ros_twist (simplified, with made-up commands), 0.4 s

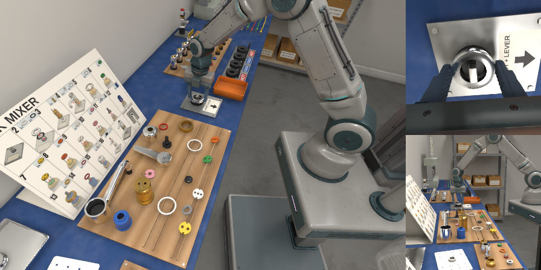R 475 -322 31, 0 0 -100, -95 31 0, 58. Camera 499 431 641, -6 -66 -75, -100 -1 9

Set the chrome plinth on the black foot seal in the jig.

twist: {linear: {x: 0.002, y: 0.000, z: -0.021}, angular: {x: 0.01, y: -0.01, z: 0.00}}
gripper: {position: 0.052}
